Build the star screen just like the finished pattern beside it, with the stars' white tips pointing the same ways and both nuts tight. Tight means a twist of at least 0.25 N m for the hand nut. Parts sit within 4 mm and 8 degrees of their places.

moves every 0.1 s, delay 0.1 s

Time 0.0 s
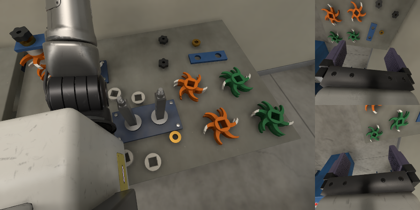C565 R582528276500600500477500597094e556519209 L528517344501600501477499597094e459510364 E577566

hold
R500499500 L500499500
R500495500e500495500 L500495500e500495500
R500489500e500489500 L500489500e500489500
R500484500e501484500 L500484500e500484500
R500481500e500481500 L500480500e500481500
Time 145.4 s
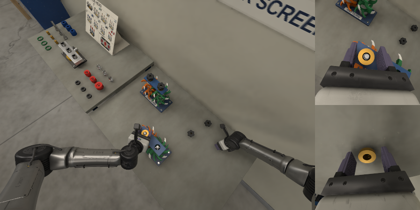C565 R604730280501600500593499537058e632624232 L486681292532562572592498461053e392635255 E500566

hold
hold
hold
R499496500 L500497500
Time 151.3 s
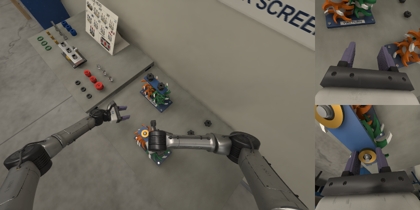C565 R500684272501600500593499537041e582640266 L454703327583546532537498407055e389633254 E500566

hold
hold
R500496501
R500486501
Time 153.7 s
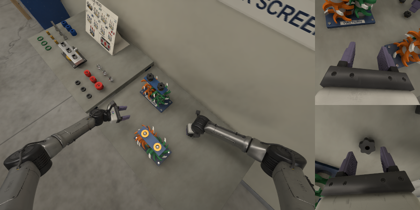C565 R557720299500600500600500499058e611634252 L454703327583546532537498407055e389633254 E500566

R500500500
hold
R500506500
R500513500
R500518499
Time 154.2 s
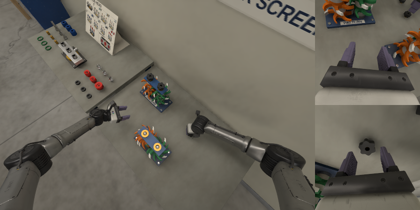C565 R557721299500600500600500499058e611635252 L454703327583546532537498407055e389633254 E500566

R500521499
R500519499
R499513499
R500507500
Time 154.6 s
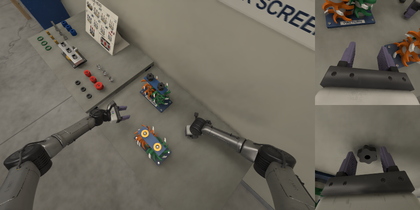C565 R556730299500600500600500499058e606638252 L454703327583546532537498407055e389633254 E500566

hold
hold
R500500500500500500476
hold
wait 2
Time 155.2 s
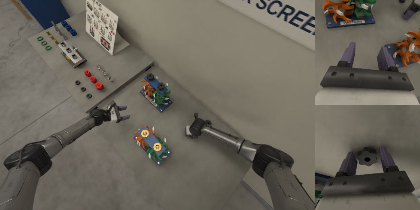C565 R557731299500600500600500499058e605639252 L454703327583546532537498407055e389633254 E500566

hold
hold
R500499500
R499490500
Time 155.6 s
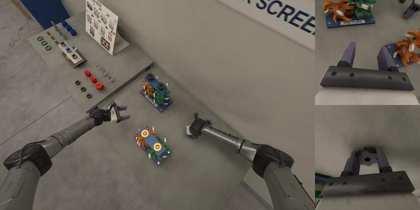C565 R556731299500600500600500499042e605639252 L454703327583546532537498407055e389633254 E500566

R497479500
R488470499
R478464497
R468462496500499500500
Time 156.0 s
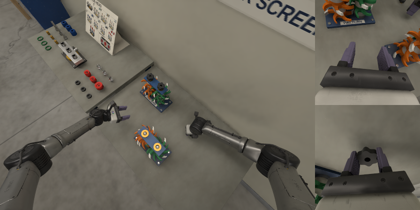C565 R554723298500600500600500499042e609636252 L454703327583546532537498407055e389633254 E500566

R465464496
R463465495500498500500
R463465495
R464466495499499500500e483502512
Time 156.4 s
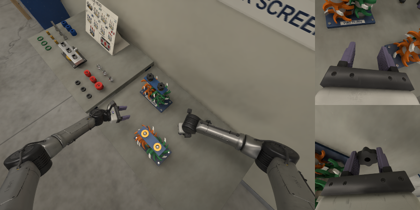C565 R539706296500600501600500501042e607634256 L454703327583546532537498407055e389633254 E500566

R464466495499499500500
R464466495500499500500
R464466495500499500500
R462467495500498500500
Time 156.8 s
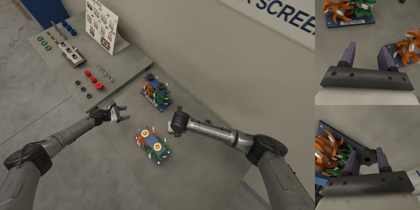C565 R523691294500600500600500502042e599635262 L454703327583546532537498407055e389633254 E500566

R460469495
R457475495499499500500
R454482495499499500500
R454490495500498500500
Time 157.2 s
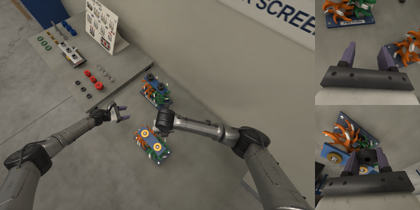C565 R506678292500600500600500504042e585634270 L454703327583546532537498407055e389633254 E500566

R456497494
R466500495
R476500497
R488500499
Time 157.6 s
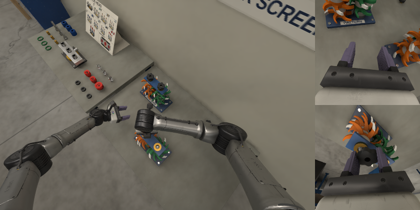C565 R487675290501600500600499506042e568635274 L454703327583546532537498407055e389633254 E500566

R496500499
R500500499500499500500
hold
hold
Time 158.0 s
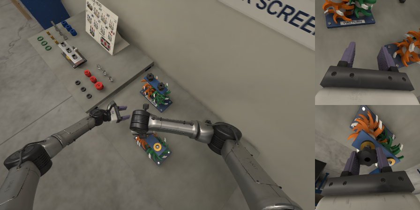C565 R484675289500600500600500507042e565635274 L454703327583546532537498407055e389633254 E500566

R501500501500491500500
R501500501500479500500
R500499501500473500500e502492507
R500500500500474500500
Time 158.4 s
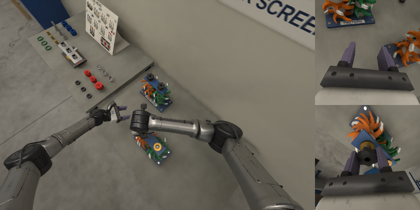C565 R484675289500600500597500522042e565633276 L454703327583546532537498407055e389633254 E500566

R500504499500482500500
R500509500
R500510500
R499507500500502500500
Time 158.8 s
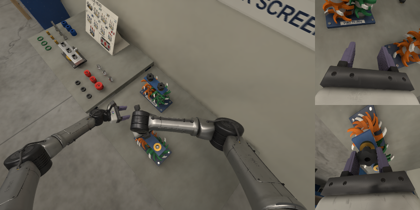C565 R484677289501600500588499547042e565632277 L454703327583546532537498407055e389633254 E500566

R500504500500518500500
R500502501500539501500
R500502500500551500500
R501502501500554500500
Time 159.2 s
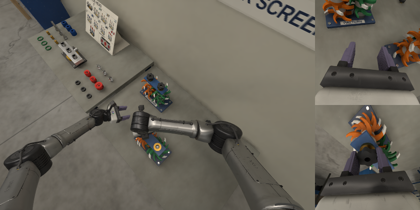C565 R484679289501600500598499520042e565635274 L454703327583546532537498407055e389633254 E500566

R501502500501553500500e494522477
R501502500501553500500
R501502500500554500500
R501502500500554500500
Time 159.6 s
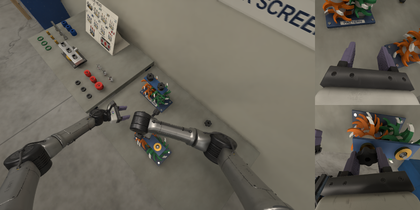C565 R484679290500600500583500444042e562644265 L454703327583546532537498407055e389633254 E500566

R501502500500554500500
R501502500500554500500
R501502500500554500500
R501502500500554500500
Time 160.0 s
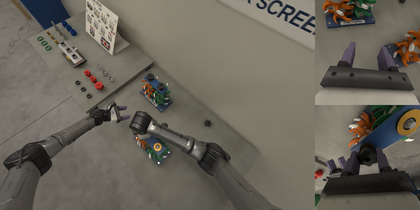C565 R484679290500600500516500401042e556651255 L454703327583546532537498407055e389633254 E500566

R501502500500554500500
R501502499500554500500e478511469
R501502499500554500500
R501502499500554500500
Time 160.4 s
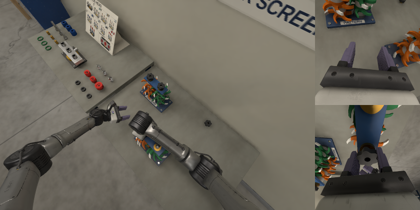C565 R485679290500600500439500420042e548656243 L454703327583546532537498407055e389633254 E500566

R501502499500554500500e481505479
R501502499500554500500e490502489
R500502499500554500500e497501496
R500502499500554500500e501500500
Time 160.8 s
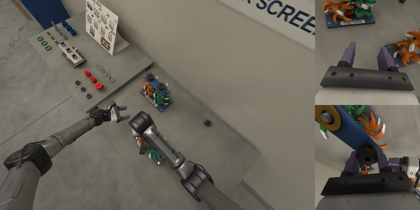C565 R485679290499600500401499489042e540658235 L454703327583546532537498407055e389633254 E500566

R500502499500553500500e501500500
R500502499500553500500e499500498
R500502499500554500500e501500500
R500502499500552500500e502500501
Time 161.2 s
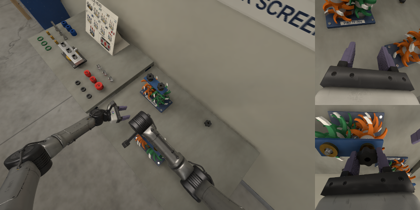C565 R485679289500600500423499564042e540658234 L454703327583546532537498407055e389633254 E500566

R500502499500535500500e501501500
R500502499500515500500
hold
hold
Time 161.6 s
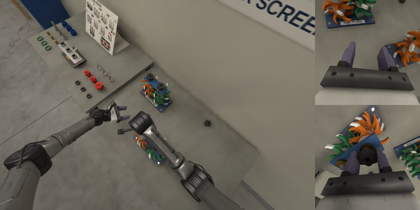C565 R485679289500600501465499594042e540658235 L454703327583546532537498407055e389633254 E500566

R500500500500500500500
hold
hold
hold
R500500500500500500516
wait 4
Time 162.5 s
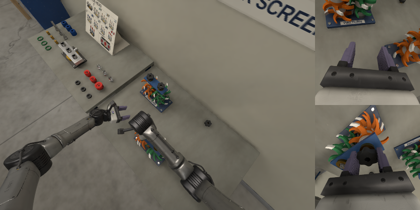C565 R485679289500600500466499594047e540658235 L454703327583546532537498407055e389633254 E500566

hold
R500500500500495500500
R500500500500476500500
R500500500500457500500
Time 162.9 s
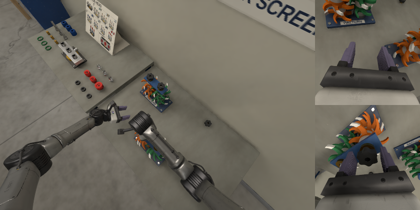C565 R485679289500600500463499593058e540658235 L454703327583546532537498407055e389633254 E500566

R501500501500449500500
R501500500500448500500e524491529
R500500500500447500500
R500500500499448500500
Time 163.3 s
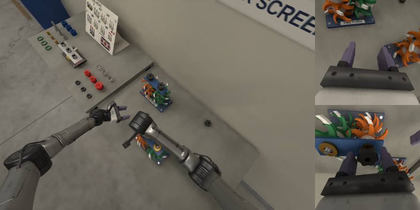C565 R485679289500600501411499545058e550656245 L454703327583546532537498407055e389633254 E500566

R500500500499448500500
R500500500500447500500
R500500500500447500500
R500500500499448500500
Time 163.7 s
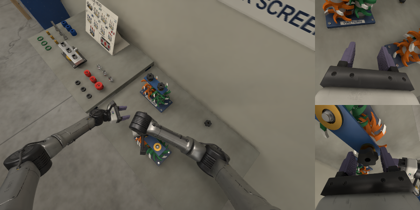C565 R485679290500600500406500466058e558650257 L454703327583546532537498407055e389633254 E500566

R500499500499448500500
R501500500500448500500
R500500500500448500500
R500500500500448500500
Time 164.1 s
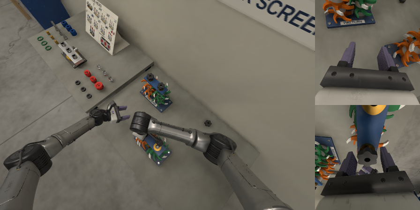C565 R485679290500600500460500409058e563642267 L454703327583546532537498407055e389633254 E500566

R500499501499448500500
R500500500499448500500
R500500500500448500500
R500500500500448500500
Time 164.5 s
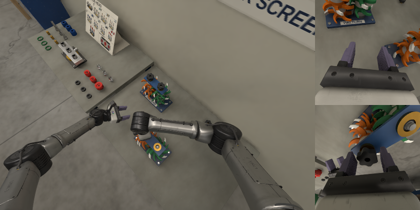C565 R484679290501600500537500407058e565634275 L454703327583546532537498407055e389633254 E500566

R500500500500448500500
R500500500500447500500
R500499500499447500500
R500499500499448500500
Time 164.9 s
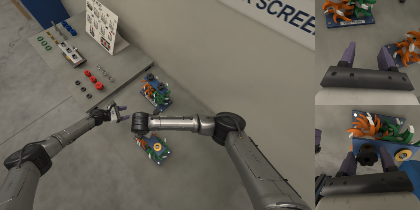C565 R484679289501600501593500463058e566626282 L454703327583546532537498407055e389633254 E500566

R500500500500448500500
R500500500500448500500
R500500500500447500500
R500499500500452500500
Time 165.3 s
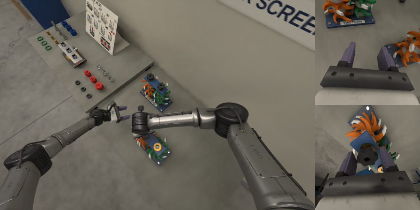C565 R484679289501600501587499550058e564615289 L454703327583546532537498407055e389633254 E500566

R499499500500472500500
R499500500
hold
hold
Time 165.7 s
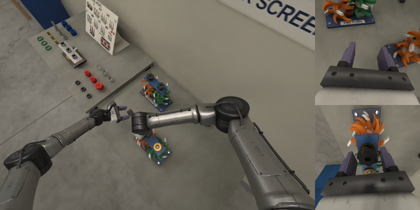C565 R484679289500600501564499577058e564613290 L454703327583546532537498407055e389633254 E500566

R500500500500500500476
hold
hold
hold
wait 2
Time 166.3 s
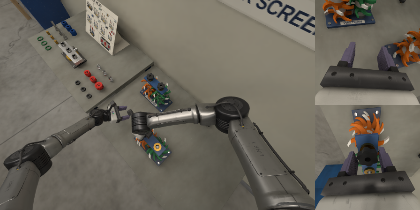C565 R484679289500600501564499577047e564613290 L454703327583546532537498407055e389633254 E500566

hold
hold
R500500500500505500492
R500500500500525500500
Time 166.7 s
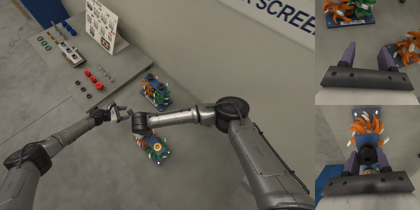C565 R484679289501600501564499577042e564613290 L454703327583546532537498407055e389633254 E500566

R500500500500544500500
R500500500500551501500
R500500500500552501500
R500500500500552500500
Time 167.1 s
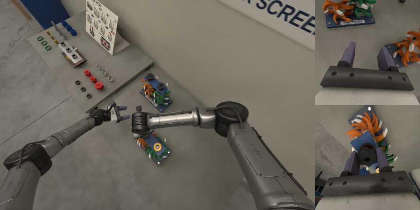C565 R484679289501600501595499531042e565618287 L454703327583546532537498407055e389633254 E500566

R500500500500553501500
R500500500500553501500
R501500500500552501500e501516488 L500500500
R501500500500553501500
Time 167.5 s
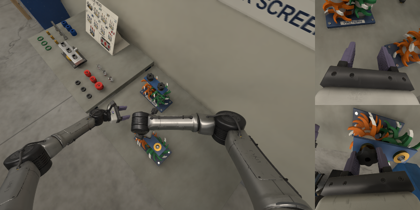C565 R484679290501600500588499453042e565627281 L454703327583546532537498407055e389633254 E500566

R501500500500553500500
R501500500500552500500
R501500500500552500500
R501500500501553500500
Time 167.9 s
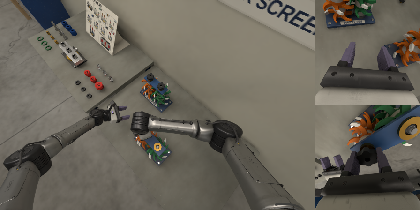C565 R484679290500600499528499404042e565634275 L454703327583546532537498407055e389633254 E500566

R501500499501552500500
R501500499500552500500
R501500499500553500500
R501500499500553500500
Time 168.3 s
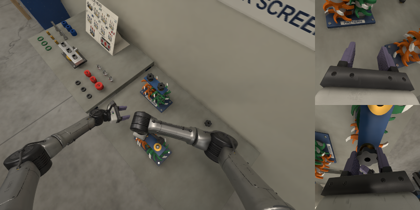C565 R485680290500600499450499414042e562643266 L454703327583546532537498407055e389633254 E500566

R501500499500552500500
R501500499500552500500
R501500499500553500500
R501500499500552500500e484513476
